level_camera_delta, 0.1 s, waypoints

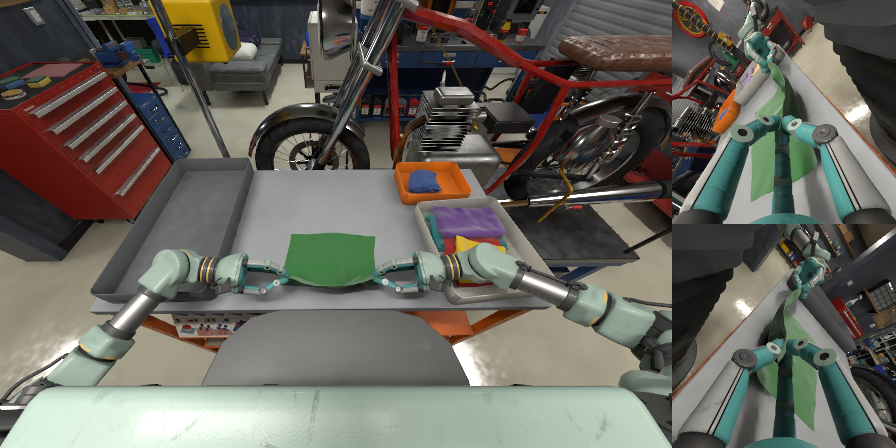R 109 524 242, -96 27 -1, -9 -28 96, 0, tips 0 -6 149, 6 5 148, -8 6 149. L -134 524 240, 96 27 2, -6 28 -96, 0, tips 0 5 147, 6 -6 148, -7 -7 148. Base. Head 0 52. Camera 1490, 0 79 61, 100 0 0

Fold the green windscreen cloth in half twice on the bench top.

R500496514486508503516t500520488i479487485m523485484 L500496512488492497512t500483490i479514485m519513485 B500501500 E500500
